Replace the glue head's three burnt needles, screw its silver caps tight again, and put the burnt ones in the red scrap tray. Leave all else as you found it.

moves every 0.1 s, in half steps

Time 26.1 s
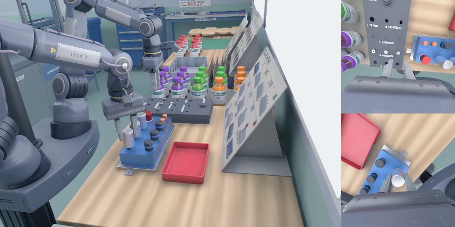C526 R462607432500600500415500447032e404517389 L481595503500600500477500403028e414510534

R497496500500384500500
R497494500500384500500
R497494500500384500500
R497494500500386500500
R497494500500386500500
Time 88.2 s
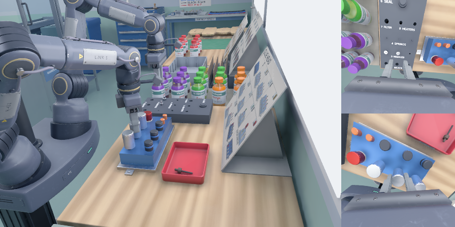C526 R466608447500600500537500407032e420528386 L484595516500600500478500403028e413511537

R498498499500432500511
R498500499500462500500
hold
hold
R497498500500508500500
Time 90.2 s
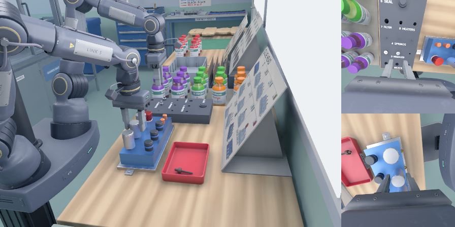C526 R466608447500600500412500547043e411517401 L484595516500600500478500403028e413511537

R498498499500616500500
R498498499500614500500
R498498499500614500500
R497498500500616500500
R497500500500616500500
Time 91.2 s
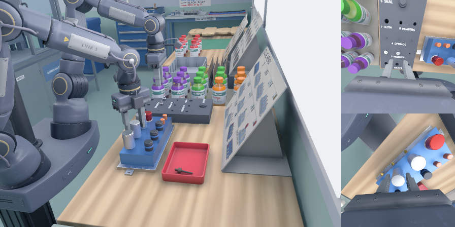C526 R466608447500600500584500554043e405512414 L484595516500600500478500403028e413511537

R498500499498616499500
R497498500498614499500
R497498500501612498500
R498498499501614498500
R498500499500612500500
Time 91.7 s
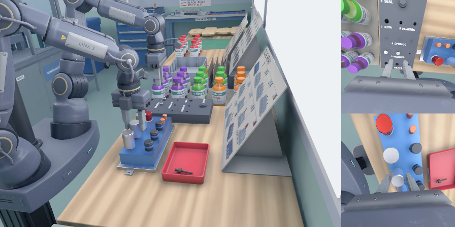C526 R466608447500600500589500455043e401511422 L484595516500600500478500403028e413511537

R498500499500594500500e494500523
R497498498500570500500
R497498498500536500500e494500518
R498498499498512499500
R497500500
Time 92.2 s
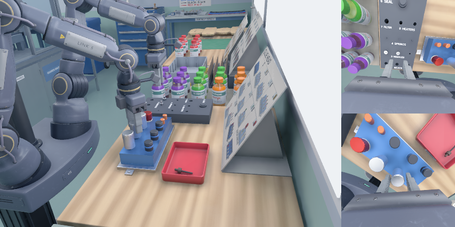C526 R466608447500600500554500416043e400511428 L484595516500600500478500403028e413511537

R498500499500500500500
hold
R498498499500500500460
R497498500500500500460
R497498500500500500460
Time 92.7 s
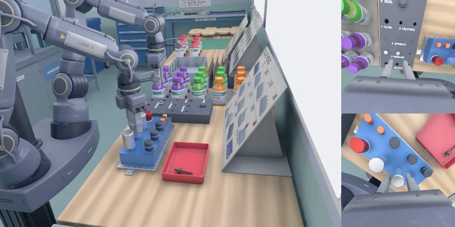C526 R466608447500600500554500416035e400511428 L484595516500600500478500403028e413511537

R498498499500500500465
R498498496500492500500
R498498496500460500500
R497498498500424500500
R497498498500400500500
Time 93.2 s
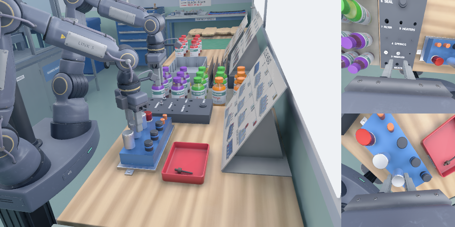C526 R466608447500600500575500434033e400511425 L484595516500600500478500403028e413511537

R498498496500390500500
R498498496500388500500
R498498496500388500500
R500498497500384500500
R500498497500384500500
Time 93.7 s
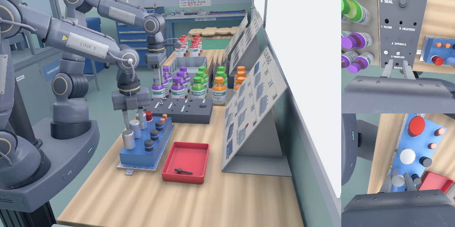C526 R466608447500600500596500529033e403512417 L484595516500600500478500403028e413511537

R500498497500386500500
R500498497500386500500
R500498497500382500500
R500498497500384500500
R500498497500384500500
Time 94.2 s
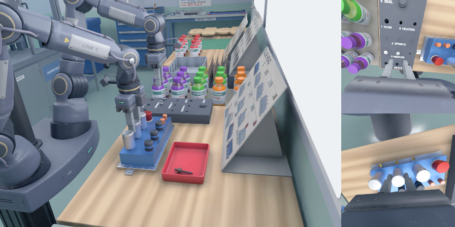C526 R466607447500600500524500597033e406513409 L484595516500600500478500403028e413511537

R500498497500384500500
R500498497500386500500
R498498499500386500500
R498498499500384500500
R498498499500384500500
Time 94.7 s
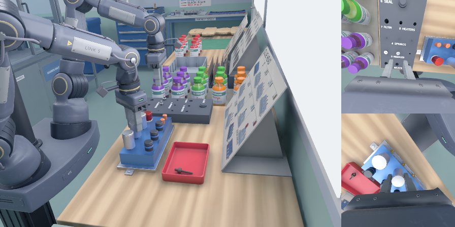C526 R466607447500600500427500569033e410516403 L484595516500600500478500403028e413511537

R498498499500386500500
R498498499500384500500
R498498499500384500500
R498498499498386499500
R498498499498384499500
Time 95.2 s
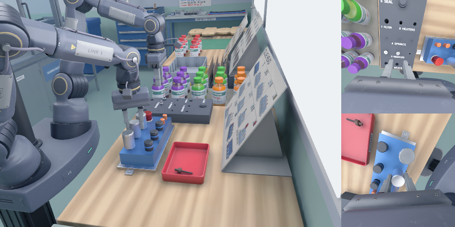C526 R466607447500600500404500472033e413519396 L484595516500600500478500403028e413511537

R498498499500384500500
R498498499500384500500
R498498499498386499500
R498498499500384500500
R498498499500384500500
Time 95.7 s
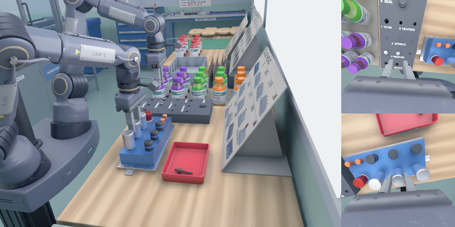C526 R466607447500600500476500403033e417524390 L484595516500600500478500403028e413511537

R498498499500384500500
R498498499500390500500
R498498499500408500500
R498498499500432500510
R498498499500462500500
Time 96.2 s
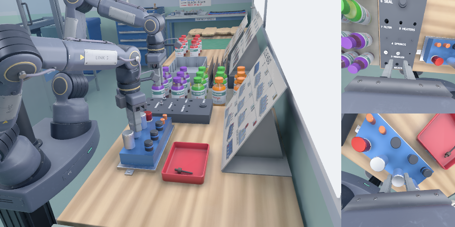C526 R466607447500600500560500420033e421528386 L484595516500600500478500403028e413511537

hold
R498498499500498500500
hold
hold
R496500499500508500500
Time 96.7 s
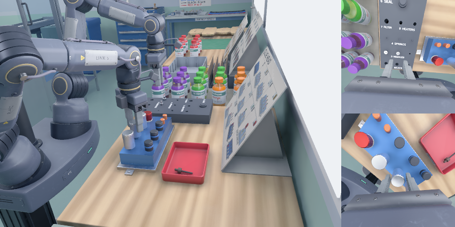C526 R466607447500600500564500423043e421529385 L484595516500600500478500403028e413511537

R497500498500540500500
R498500499500576500500
R499498502500600500500
R497498500498610499500
R497498500498612499500
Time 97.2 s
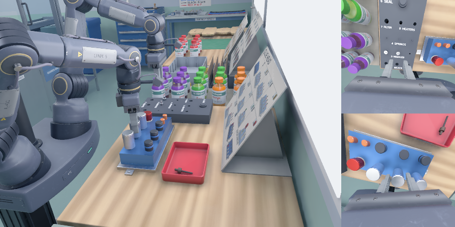C526 R466607446500600500503500400043e418525389 L484595516500600500478500403028e413511537

R497498500501616498500
R498498499501616498500
R498498499500616500500
R497500500500614500500
R497498500500616500500
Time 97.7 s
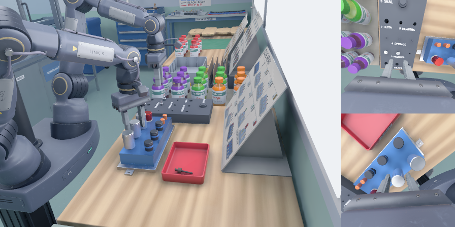C526 R466607447500600500415500447043e414520395 L484595516500600500478500403028e413511537

R498498499500616500500
R498498499500616500500
R498500499500616500500
R497500500500614500500
R497498500500616500500
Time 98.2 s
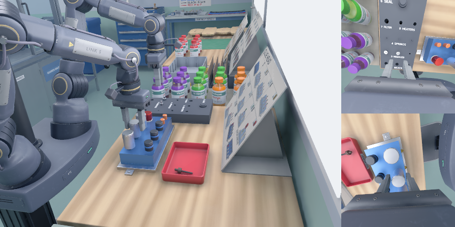C526 R466607447500600500412500547043e410516402 L484595516500600500478500403028e413511537

R498498499500614500500
R498498499500614500500
R498498499500616500500
R497498500500614500500
R498500499500614500500
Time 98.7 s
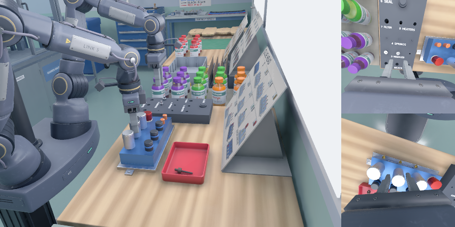C526 R466607447500600500495500600043e407514408 L484595516500600500478500403028e413511537

R498500499500618500500
R498498499500616500500
R497498500500616500500
R496498499498614499500
R497500498498616499500e491496524
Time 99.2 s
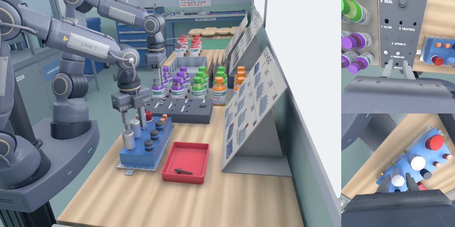C526 R466607447500600500584500555043e404512415 L484595516500600500478500403028e413511537

R498500499500616500500
R498500499501616498500
R497498500501614498500
R497498500500616500500
R498498499500610500500
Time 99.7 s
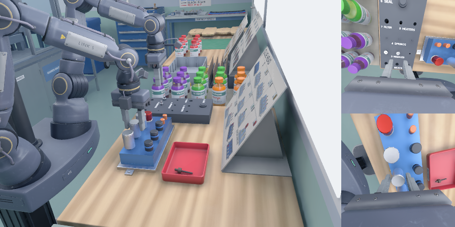C526 R466607447500600500589500455043e401511422 L484595516500600500478500403028e413511537

R498498499500594500500
R498498499500570500500
R498500499498538499500
R498500499
R497500498500502500500
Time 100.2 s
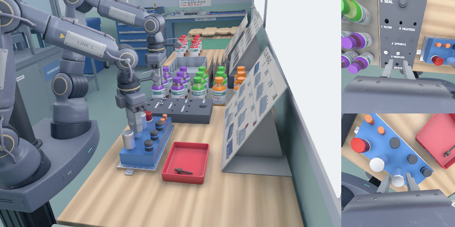C526 R466607447500600500554499416043e399511428 L484595516500600500478500403028e413511537

hold
R498498499500498500460
R497498500500498500460
R497498500500500500460
hold
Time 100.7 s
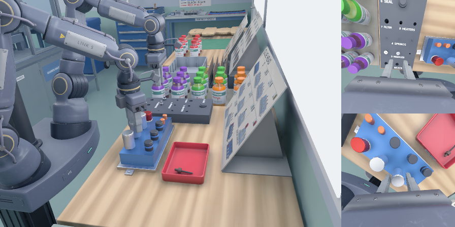C526 R466607447500600500554500416043e400511428 L484595516500600500478500403028e413511537

hold
R500500497500500500466
R500500497500494500500
R500500497500462500500
R500498497500424500500
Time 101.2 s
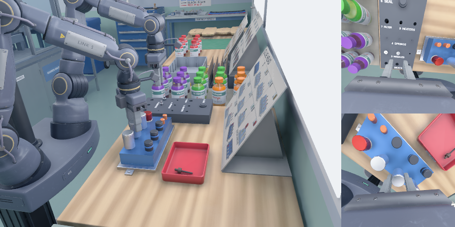C526 R466607447500600500563500422033e400511427 L484595516500600500478500403028e413511537

R498498499500400500500
R498498499500390500500
R498498499500382500500
R498498499500384500500
R498498499500386500500
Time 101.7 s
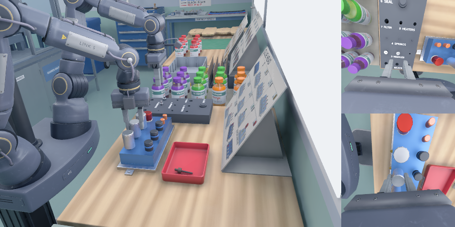C526 R466607447500600500600500508033e403512418 L484595516500600500478500403028e413511537

R498498499500384500500
R498498499500384500500
R498498499500386500500
R498498499500386500500
R498498499500382500500
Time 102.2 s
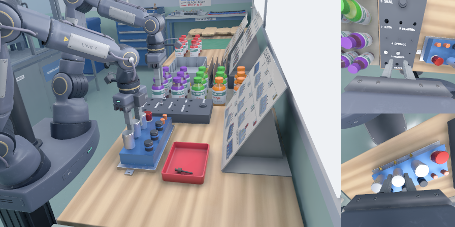C526 R466607447501600500543500590033e406513411 L484595516500600500478500403028e413511537

R498498499500382500500
R498498499500386500500
R498498499499386502500
R498498499499384502500
R498496499500384500500
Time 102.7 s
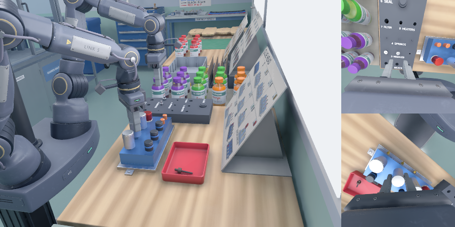C526 R466607447500600500443500582033e409515404 L484595516500600500478500403028e413511537

R498496499500384500500
R498496499499384502500
R498496499500386500500
R498496499500384500500
R498496499498384499500
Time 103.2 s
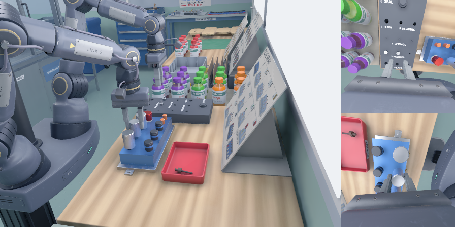C526 R466607447500600500400500493033e412518398 L484595516500600500478500403028e413511537

R498496499498384499500
R498496499500382500500
R498496499500382500500
R498496499498386499500
R498496499500384500500
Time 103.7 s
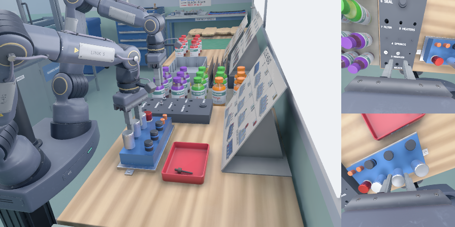C526 R466607447500600500456500410033e416522392 L484595516500600500478500403028e413511537

R498496499500386500500
R498496499500386500500
R498496499500388500500
R498496499500406500500
R498496499500432500500
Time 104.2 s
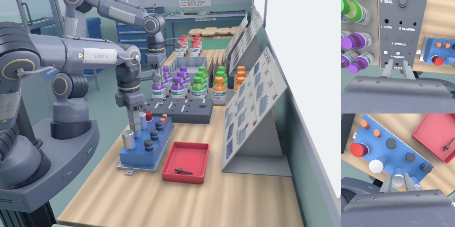C526 R466606447500600500550500414033e420527386 L484595516500600500478500403028e413511537

R498498499500462500500
hold
hold
hold
R498480499500500500500
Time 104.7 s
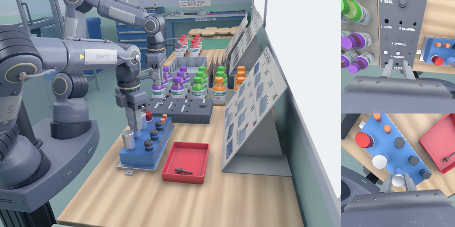C526 R466606447500600500564500423033e421528385 L484595516500600500478500403028e413511537

R498460499
R497442500
R494438498
R492442488500506500500
R487454474500512500500 L498498496
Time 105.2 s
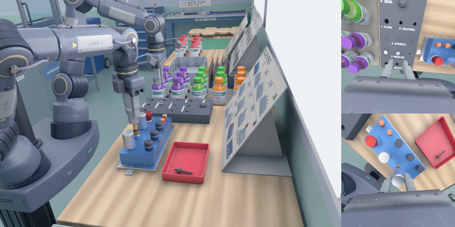C526 R465593446500600500563500422033e416525385 L484595516500600500478500403028e413511537

R479476455500522500500 L492498478
R473492440500528500500 L486496456
R469500432500532500500 L477496426
R468500428500536500500 L472496404
R469500427500536500500 L469496394
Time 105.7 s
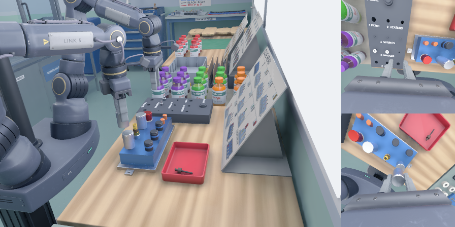C526 R459590431500600500542500409033e401520379 L480595502500600500478500403028e414511535

R467500425500536500500 L469496388
R467502425500536500500 L469496388
R466502427499536502500 L469496388
R466500427499536502500 L469496388
R468500428500536500500 L469496391
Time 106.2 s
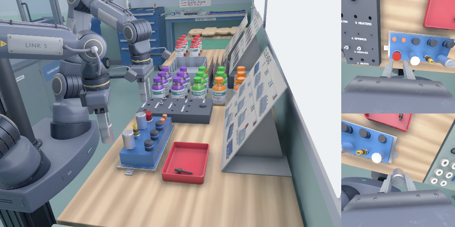C526 R451591411500600500510500401033e382515378 L473594473500600501478501403028e420510525

R467500425500536500500 L468496393
R469500430500534500500 L470498400
R471500436500530500500 L476508415
R474500446497526500500 L479518433
R483498464497520500500 L489526463
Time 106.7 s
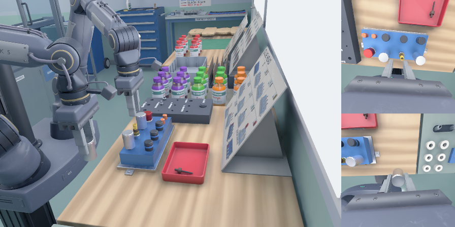C526 R444591394500600500481500402033e369512384 L466596448500600501478501402028e427512511

R489498478500512500500 L496526486
R495498491500506500500 L498516499
L499504502
hold
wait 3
L499498504
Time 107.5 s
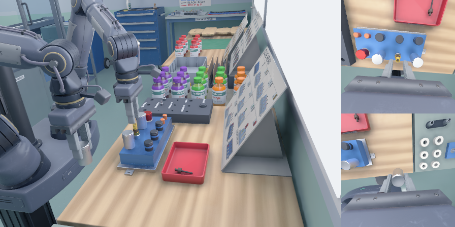C526 R443591391500600500475500403033e368511385 L466599446500600500478500403028e428513509

hold
hold
L498500503
hold
L499502502
L499516502
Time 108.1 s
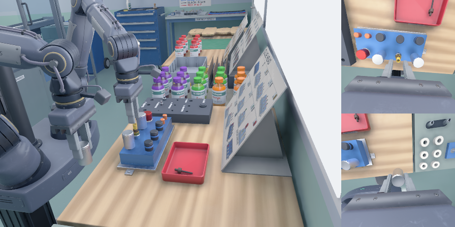C526 R443591391500600500475500403033e368511384 L466600447500600500478500403028e428513509

L499532502
L497534500499500502500
L497526500
L496516502
R498498503
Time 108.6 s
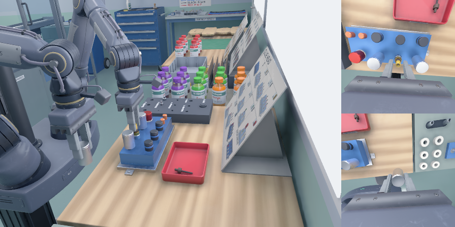C526 R443591391500600500475500403033e368511384 L465607447500600500478500403028e430514508

hold
L500498500500500500482
hold
L499498502
R499498502
hold
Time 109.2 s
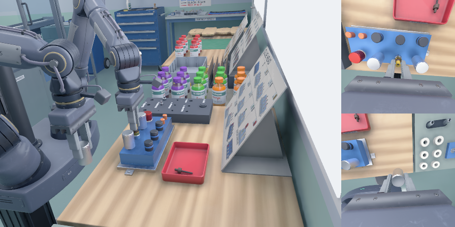C526 R443591391500600500475500403033e368511385 L466607447500600500478500403013e430514508

hold
hold
hold
L499478502
L501458506
L504448521
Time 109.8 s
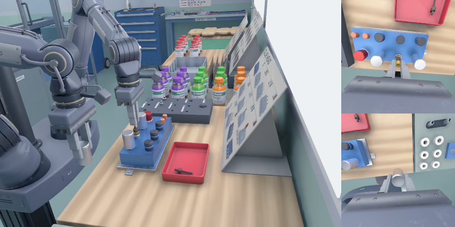C526 R443591391500600500475500403033e368511384 L466601447500600500478500403013e429513509

L508452542501500498500
L516468569
L523488590
L528498604
L525500607
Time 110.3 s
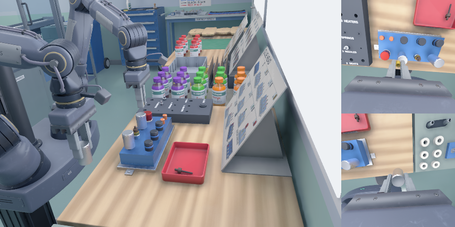C526 R443591391500600500475500403033e368511384 L471596468500600500478500403013e423511522

L525500610
L527498611
L528498609500500500500
L528500609
L528500606
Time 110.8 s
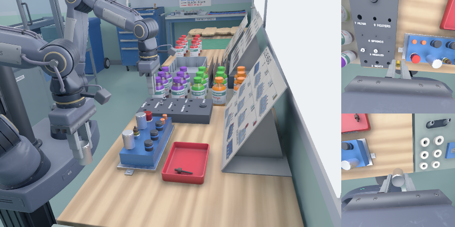C526 R443591391500600500475500403033e368511384 L479596497500600499478499403013e416511533

L528504606
L522524591
L519546576
L511558547
L503558522
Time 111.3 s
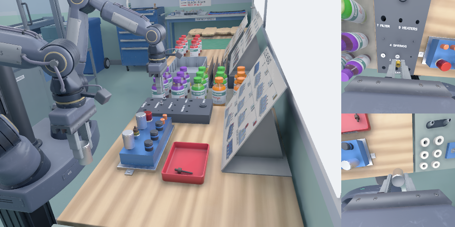C526 R443591391500600500475500403033e368511384 L484606516500600500478500403013e417512536

L498544506
L499530502
L500512500
hold
hold
hold
